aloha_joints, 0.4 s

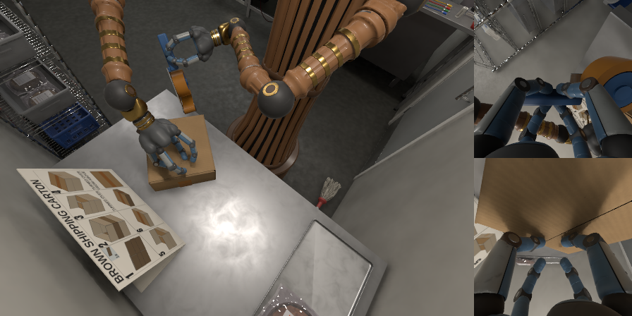R joints 44 82 -107 90 115 -49 -106, 712 -77 1006, -3 61 -79, -73 53 43, 50, tips 0 -34 178, 36 0 179, 0 36 179, -36 0 178. L joints -15 64 -108 114 -16 -97 105, 412 -383 1104, 78 -58 -24, -29 2 -96, 23, tips 0 22 175, 19 5 174, -5 -20 174, -20 -6 175. Torso joints 453. Base. Camera 904 208 1700, -41 -18 -89, -56 82 9
[-0.266, 1.126, -1.885, 1.995, -0.279, -1.688, 1.837, 0.12, 0.000, 0.022, 0.175, 0.019, 0.005, 0.174, -0.005, -0.020, 0.174, -0.020, -0.006, 0.175, 0.762, 1.429, -1.865, 1.572, 2.009, -0.859, -1.844, 0.26, 0.000, -0.034, 0.178, 0.036, 0.000, 0.179, 0.000, 0.036, 0.179, -0.036, 0.000, 0.178, 0.453, 0.000, 0.000, 0.000]

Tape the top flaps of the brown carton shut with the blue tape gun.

[-0.475, 1.181, -2.027, 1.748, -0.374, -1.724, 1.686, 0.04, -0.004, -0.003, 0.158, -0.006, -0.019, 0.156, 0.019, 0.007, 0.154, 0.009, 0.019, 0.152, 0.755, 1.411, -1.869, 1.552, 2.011, -0.862, -1.860, 0.33, 0.000, -0.048, 0.182, 0.054, -0.004, 0.185, 0.000, 0.036, 0.179, -0.036, 0.000, 0.179, 0.452, 0.000, 0.000, 0.000]
